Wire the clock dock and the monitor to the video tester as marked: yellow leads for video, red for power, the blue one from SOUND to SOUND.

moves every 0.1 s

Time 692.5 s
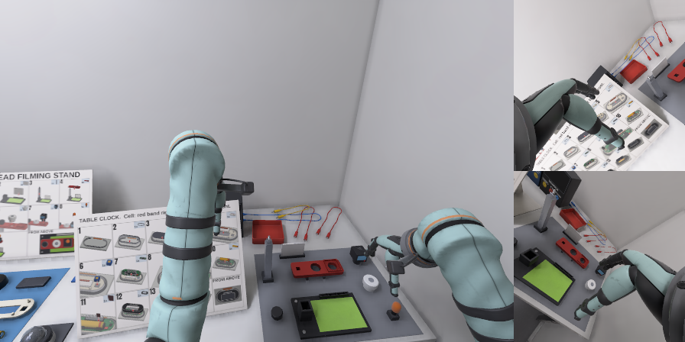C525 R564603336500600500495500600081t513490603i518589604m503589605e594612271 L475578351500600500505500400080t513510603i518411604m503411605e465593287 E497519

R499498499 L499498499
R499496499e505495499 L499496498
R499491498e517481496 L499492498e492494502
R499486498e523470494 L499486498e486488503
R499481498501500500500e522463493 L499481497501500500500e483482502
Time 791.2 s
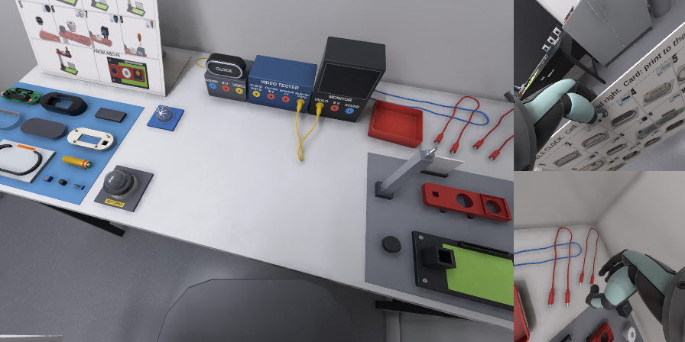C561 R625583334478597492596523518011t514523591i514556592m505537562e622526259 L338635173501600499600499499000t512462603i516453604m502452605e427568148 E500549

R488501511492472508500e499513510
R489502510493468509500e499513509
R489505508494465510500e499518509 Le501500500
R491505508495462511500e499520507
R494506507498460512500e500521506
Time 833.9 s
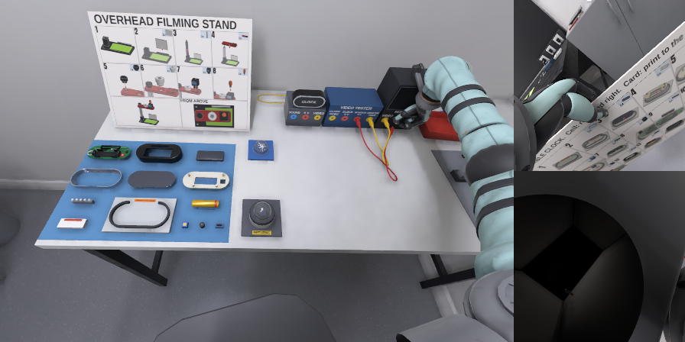C555 R613622381453587514588548500006t514526590i516552592m505538552e599571300 L356639141501600500597499524000t512462604i517452605m503452605e445568134 E486546

Rm500498506
Rm500499507
Rm500500506
R500499497m500500504
R499499495
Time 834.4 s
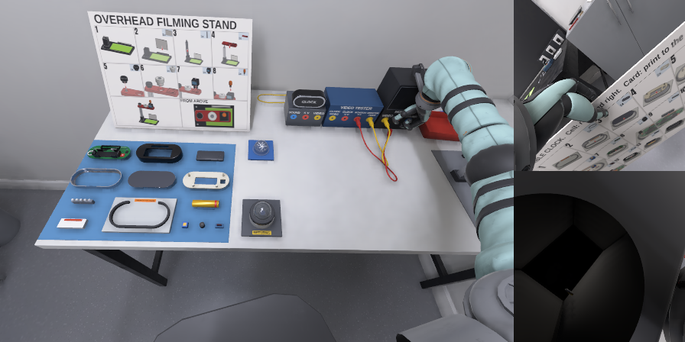C555 R613622380453587514588548500009t514524590i515554592m505537561e599571300 L356639141501600500597499524000t512462604i517452605m503452605e445568134 E486546

R499499495m500500501
R500499495m500500501
hold
hold
R499498499
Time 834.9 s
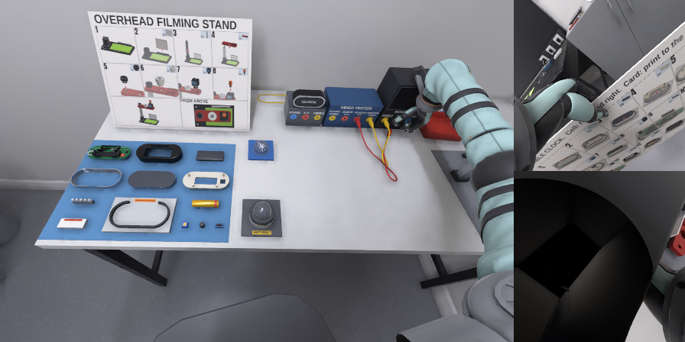C555 R612622379453587514588548500009t514524590i515555592m505536562e601572298 L356639141501600500597499524000t512462604i517452605m503452605e445568134 E486546

hold
hold
Rt500502500i500497500
Rt500505500i500495500
Ri500495500
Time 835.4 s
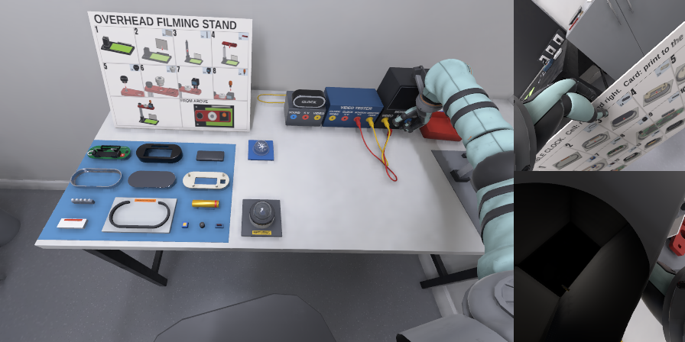C555 R612622379453587514588548500006t514526590i515552592m505536562e601572298 L356639141501600500597499524000t512462604i517452605m503452605e445568134 E486546

Ri501495500
Ri501495500
Rt500501500i501495500
Rt500502500i500495499
Rt500503500i500496499 Lt504475485
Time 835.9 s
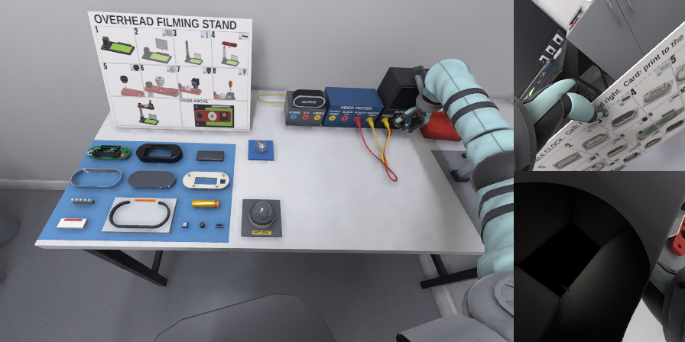C555 R612622379453587514588548500000t515530590i516546592m505536562e601572298 L356639141501600500597499524000t512462604i517452605m503452605e445568134 E486546

Rt500504500
Rt500504500
Rt500504500
Rt500500499
Rt501503498i501496498m500500499
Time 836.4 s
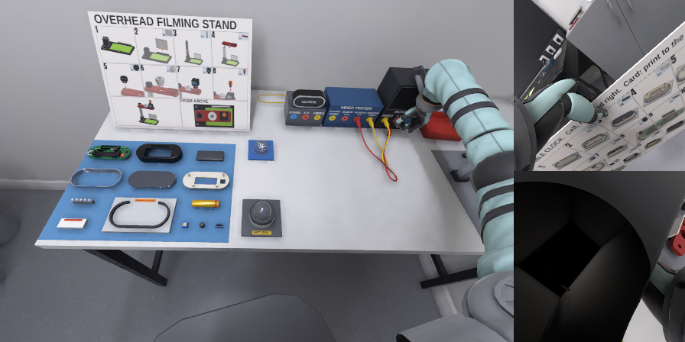C555 R612622379453587514588548500000t514533591i516543592m505536562e601572298 L356639141501600500597499524000t512462603i517452605m503452605e445568134 E486546

Rt501507495i501492495m500500497
Rt502512493i503489492
R500499500t502513492i502488491m500500497
R500499502t502514492i501487491m500500497
R500498505t503515491i503487490
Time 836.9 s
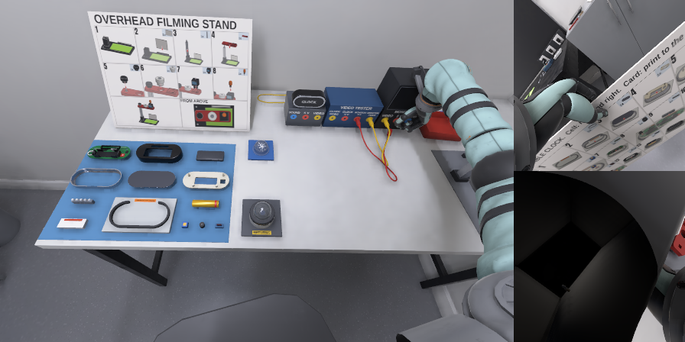C555 R612623379453587514588548500000t514534590i516542591m505537558e601572298 L356639141501600500597499524000t512462603i517452605m503452605e445568134 E486546

R500498506i503486490m500500497
R500498506i503486489
R499498506500500500500m500500497
R499498506
R500498504m500501498
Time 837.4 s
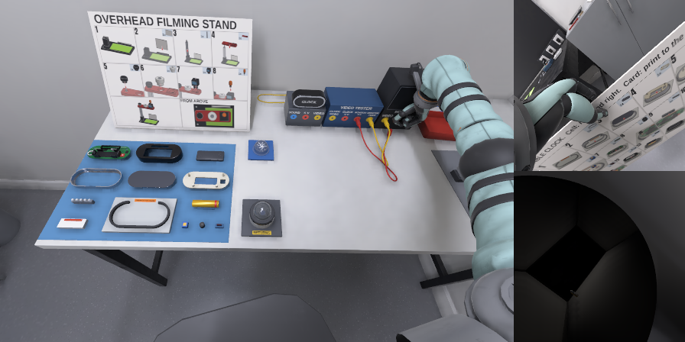C555 R612622383452587514588548500000t513534590i516542592m506537554e596570303 L356639141501600500597499524000t512462603i517452605m503452605e445568134 E486546

hold
R500499497m500501499
R500498494
R501498493
R501498495
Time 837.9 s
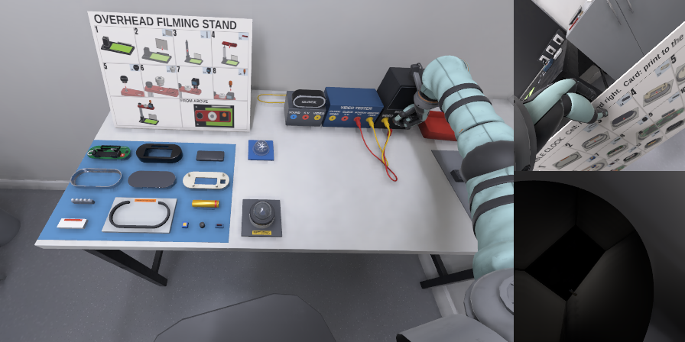C555 R612622381453587514588548500000t513534590i516542592m506538553e598571301 L356639141501600500597499524000t512462603i517452605m503452605e445568134 E486546

R500498497
hold
hold
R502498492 Lt504475487m501511494
R503497484t503510494i502492493m500499502
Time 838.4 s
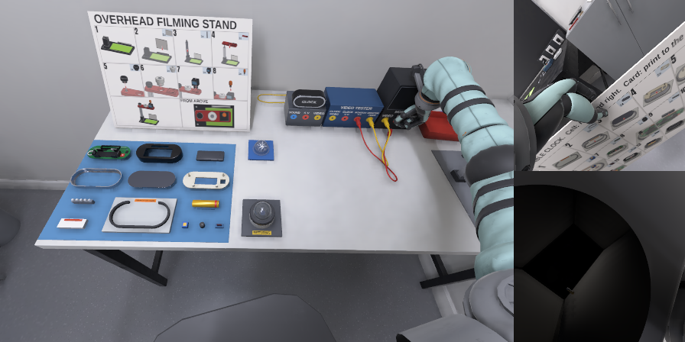C555 R612622380453587514588548500000t513534590i516542592m506538553e600572299 L356639141501600500597499524000t512462603i517452605m503452605e445568134 E486546

R504496478t502499499i500503498m500500505
R504496475t501491501i498512500m500499508
R504495474500500500500t500490501i498512501
R504495476500501498500t500492501
R503498481500502492500m500500502
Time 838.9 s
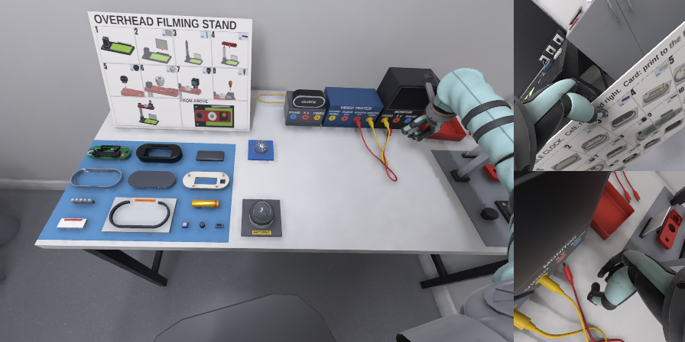C555 R614621367455588515589546499007t514526591i515553592m506537561e612573286 L356639141501600500597499524000t512462604i517453605m501453605e445568134 E486546

R502502488499502486500
R500504494499503483500
R499505499500504482500
R498506501500504482500
R496508501500503483500
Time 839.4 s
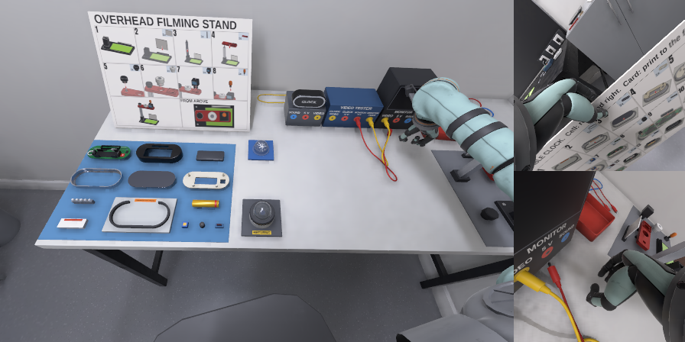C555 R616624364481597516598520494009t515524591i515554592m506537562e613573285 L356639141501600500597499524000t512462604i517453605m501453605e445568134 E486546

R492511504500502487500
R487511507500501493500
R482507507
R479503506
R481500505
